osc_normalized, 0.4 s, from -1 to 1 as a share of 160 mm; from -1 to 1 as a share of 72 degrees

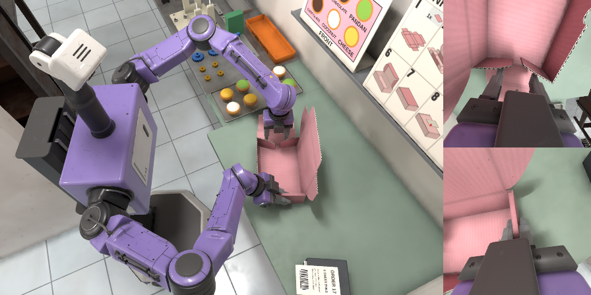R 560 -114 35, 72 -4 -70, -6 -100 0, 14. L 554 117 59, 0 -1 -100, -100 2 0, 57. Base. Camera 423 -507 1018, -6 52 -85, 100 -2 -8

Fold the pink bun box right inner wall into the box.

[-0.002, 0.001, -0.007, 0.000, 0.000, 0.000, 0.75, 0.026, 0.431, 0.164, -0.096, 0.065, 0.467, 0.76, 0.000, 0.000, 0.000]
